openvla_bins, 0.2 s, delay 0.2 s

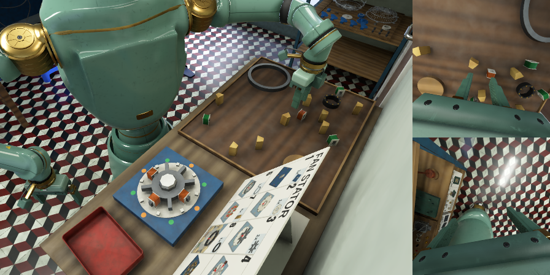R -478 205 911, -1 66 76, -100 -2 0, 110. L 289 -114 859, -1 66 75, 69 -54 48, 38. Base. Camera 1491, 1 -66 -75

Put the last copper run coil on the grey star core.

128 128 128 128 128 128 255 133 133 138 128 128 128 88 128 128 128
